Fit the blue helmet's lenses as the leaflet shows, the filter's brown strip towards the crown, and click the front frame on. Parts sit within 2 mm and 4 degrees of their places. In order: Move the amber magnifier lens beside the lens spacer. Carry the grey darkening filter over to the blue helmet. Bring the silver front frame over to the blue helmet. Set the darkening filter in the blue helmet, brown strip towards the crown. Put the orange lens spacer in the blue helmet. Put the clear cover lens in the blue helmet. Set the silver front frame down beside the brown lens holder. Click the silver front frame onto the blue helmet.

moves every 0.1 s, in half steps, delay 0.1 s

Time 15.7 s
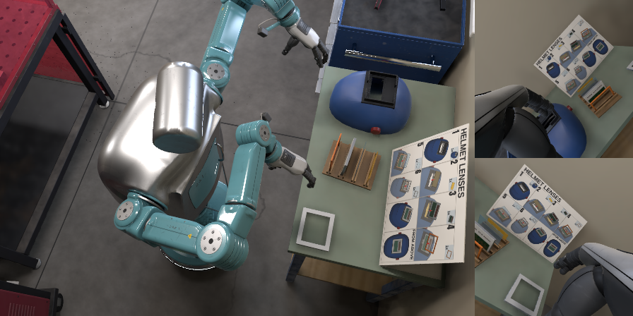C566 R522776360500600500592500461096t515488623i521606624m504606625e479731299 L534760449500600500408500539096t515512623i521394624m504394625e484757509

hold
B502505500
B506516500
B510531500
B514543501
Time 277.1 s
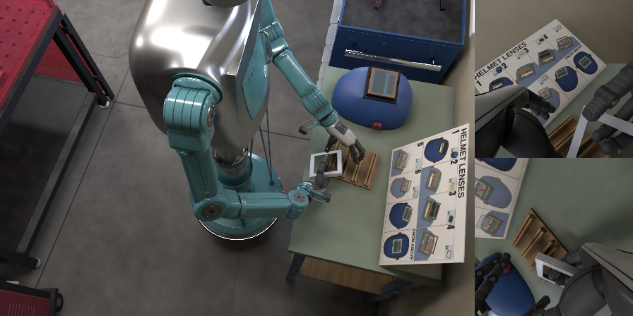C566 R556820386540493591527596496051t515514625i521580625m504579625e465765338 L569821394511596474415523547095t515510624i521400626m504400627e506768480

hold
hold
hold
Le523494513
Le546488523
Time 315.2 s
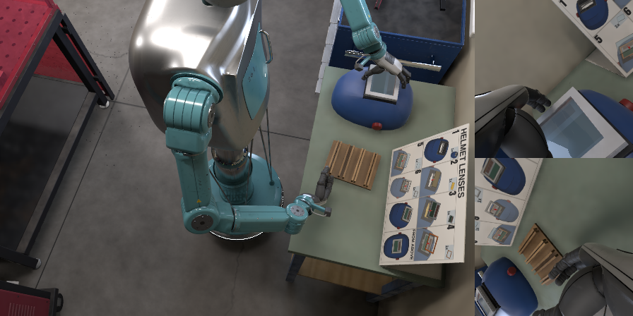C566 R554811373540493591527596496051t515514625i521580625m504579625e461760328 L610813460502600499403502526096t515521618i521387619m504386620e551723516

L500502500t500499500i500501500m500501500
Lm500501501
Lt500494504i500506504m500506505
Lt500490506i500509505m500510505
Li500510505m500511503
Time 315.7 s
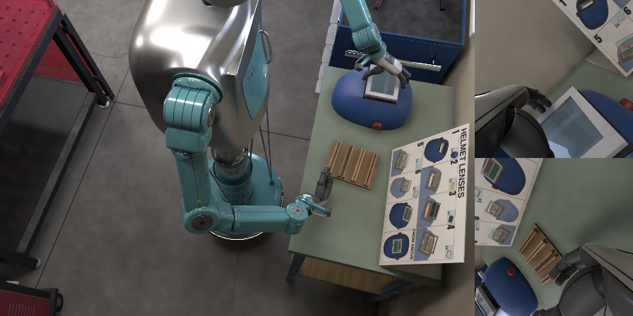C566 R554811373541493591527596496051t515514625i521580625m504579625e461760328 L610813460502600499403502526096t515520619i521388620m504388622e551723516

Lt500498500i500506502m500505501
L500502500t501496501i499500500m500501500
Lt501491503i500502501m500502501
Lt500487504i500505501m500504501
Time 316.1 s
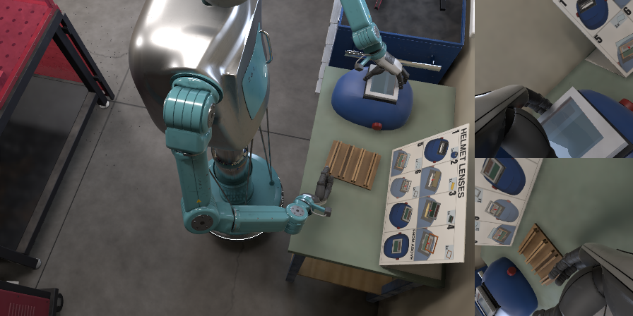C566 R554811373541493591527596496051t515514625i521580625m504579625e461760328 L610813460501600499403502526096t515517621i521394624m504395625e551723516

Lt500486504i500507502
Li500507502m500505501
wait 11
L500500500
L500498500
L501496498
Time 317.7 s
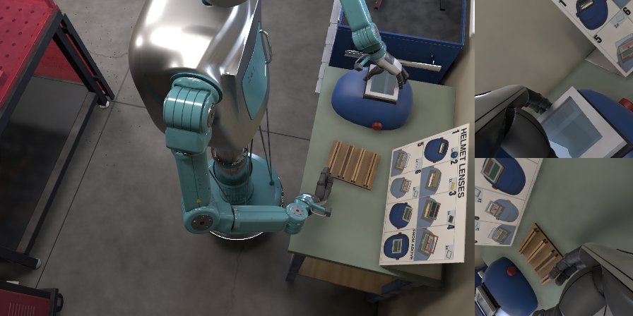C566 R554811373541493591527596496051t515514625i521580625m504579625e461760328 L609813460501600499403502526096t514514622i521393623m504394625e551723516

hold
L503496500
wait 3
L500496500
L498494499
L498492499
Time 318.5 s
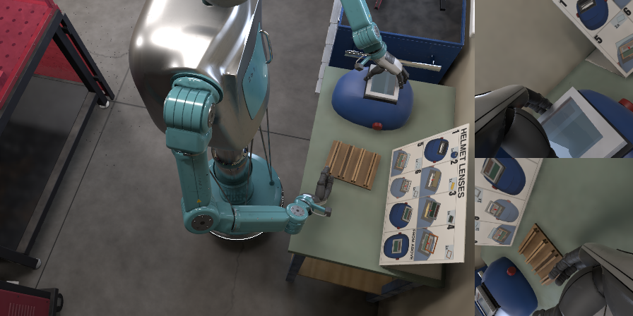C566 R554811373540493591527596496051t515514625i521580625m504579625e461760328 L609813460501600499403501526096t515514622i521393624m504394625e551722516

L500492500e504490501
hold
hold
hold
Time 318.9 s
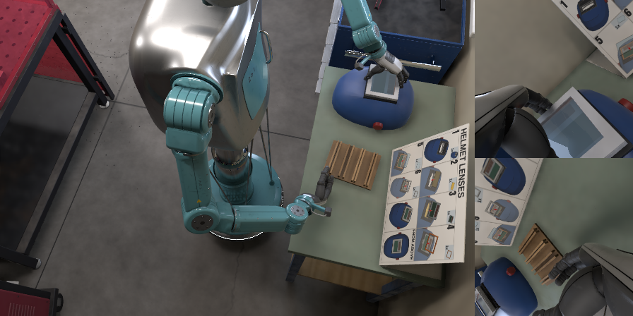C566 R554811373541493591527596496051t515514625i521580625m504579625e461760328 L609812460502600499403502525096t515514622i521393624m504394625e551721516

L498498499
L498502499
L500504500
L500502500t500489503i500508502
L500502500
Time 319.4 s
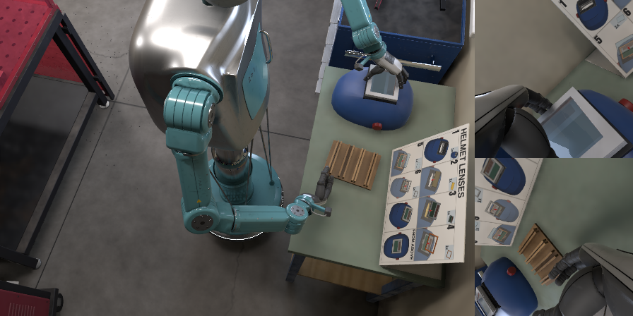C566 R554811373540493591527596496051t515514625i521580625m504579625e461760328 L609813460501600499403501526096t515514622i521393624m504394625e551722516

L500504500
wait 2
Lt500494502i500503501m500502500
Lt500501500i500501500m500501500
Li500499500m500499500
Lt500501499i500498499m500498499
Lt500501499i500498499m500497499
Lt500503498i500498498m500497498
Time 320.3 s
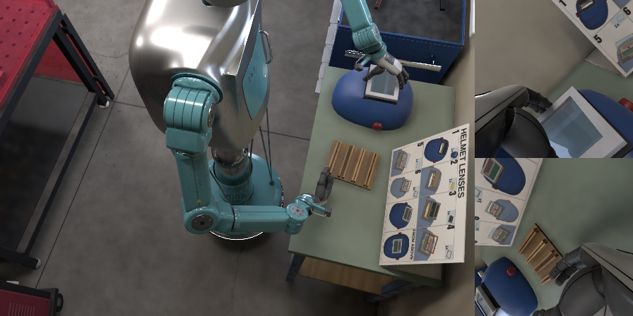C566 R554811373541493591527596496051t515514625i521580625m504579625e461760328 L609813460501600499403501526096t515517621i521392623m504393625e551722515

Lt500507496i500490494m500490494
Lt501508495i500489493m500490493
Lt500506496i500493496m500492495
Lt499503498
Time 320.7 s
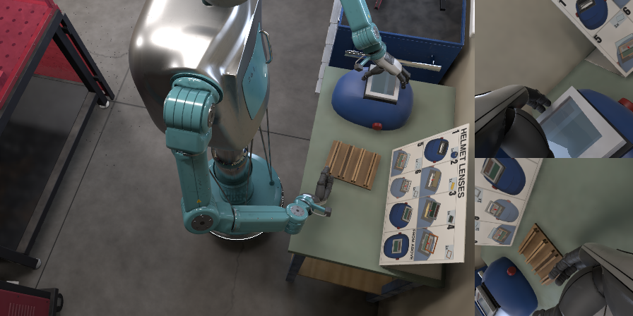C566 R554811373540493591527596496051t515514625i521580625m504579625e461760328 L609813460502600499403502526096t515523618i521384618m504384620e551722516

Lt500501499
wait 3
Li500499500
hold
hold
L500494500
L500486500
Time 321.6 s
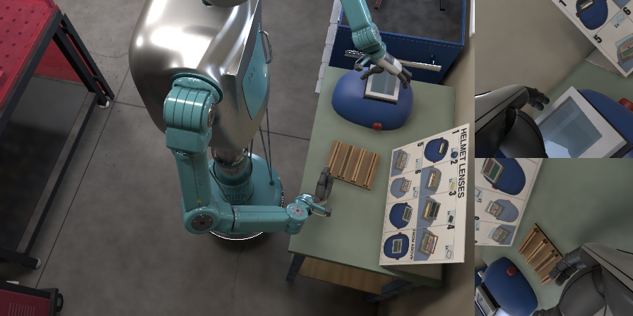C566 R554811373541493591527596496051t515514625i521580625m504579625e461760328 L609813460502600499403502526096t515526615i521381616m504381618e551722516

L500472500
L499460502
L498454503
L493452502
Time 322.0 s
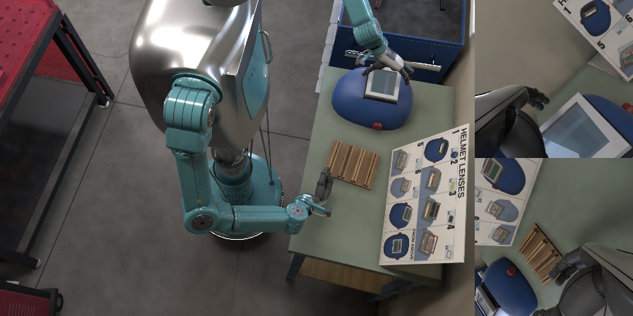C566 R554811373540493591527596496051t515514625i521580625m504579625e461760328 L609806460502600499403502525096t515526615i521381616m504381618e551719518

L489450504500500497500
L488452506
L483454509500500497500e489474527
L477456510498500496500e486472532
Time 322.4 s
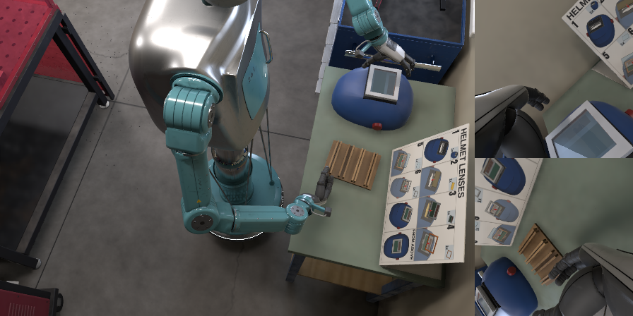C566 R554811373540493591527596496051t515514625i521580625m504579625e461760328 L607796461504600499403504525096t515526615i521381616m504381618e550714523

L470460512498500493500
L466464514499500494500
L466464514499500494500
L466464514498500493500
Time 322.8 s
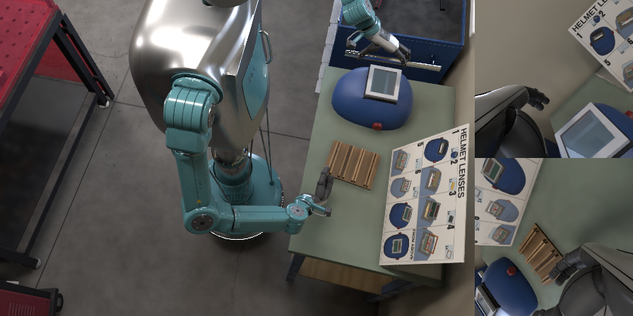C566 R554811373540493591527596496051t515514625i521580625m504579625e461761328 L601787464508600498404508525096t515526615i521381616m504381618e546710531

L467466513498500493500
L469470511499500494500
L478478508500500497500
L486488505500500497500
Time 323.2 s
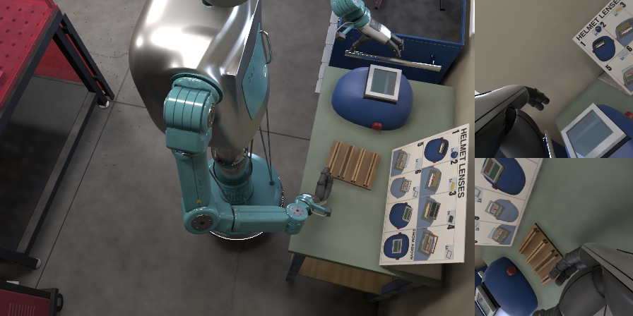C566 R554811373540493591527596496051t515514625i521580625m504579625e461760328 L594780467513599497404513525096t515526615i521381616m504381618e540707537

L493494502
hold
hold
hold
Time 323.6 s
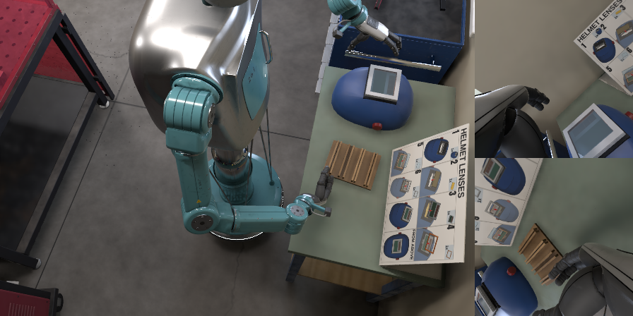C566 R554811373540493591527596496051t515514625i521580625m504579625e461761328 L593779467514599497404514525096t515526615i521381616m504381618e538707539

hold
hold
hold
hold
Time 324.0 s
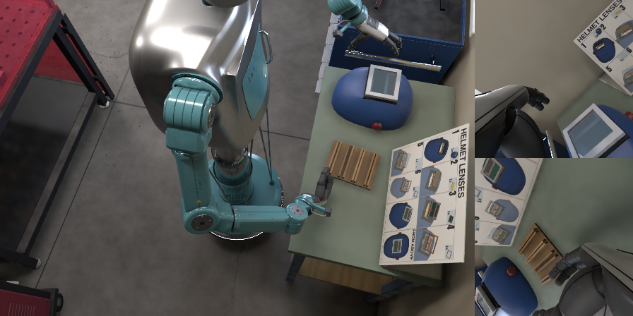C566 R554811373540493591527596496051t515514625i521580625m504579625e461761328 L593779467514599497404514525096t515526615i521381616m504381618e538707539

hold
hold
hold
hold
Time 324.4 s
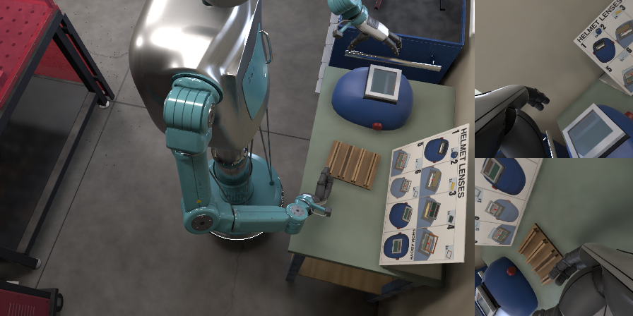C566 R554811373540493591527596496051t515514625i521580625m504579625e461761328 L593779467514599497404514525096t515526615i521381616m504381618e538707539

done
